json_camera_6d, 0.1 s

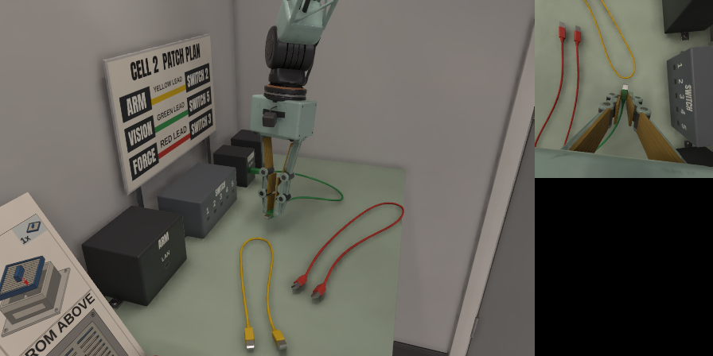R 15 59 941, -9 95 29, -85 -23 48, 14. Base. Camera 525, 0 -90 -43
{"arm": {"position": [0.015, 0.059, 0.941], "rotation": [-0.521, 0.205, -0.829, -0.849, -0.225, 0.478], "gripper": 0.014}, "base": [0.000, 0.000, 0.000]}

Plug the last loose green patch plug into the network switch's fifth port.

{"arm": {"position": [0.014, 0.057, 0.944], "rotation": [-0.564, 0.193, -0.803, -0.820, -0.244, 0.517], "gripper": 0.007}, "base": [0.000, 0.000, 0.000]}
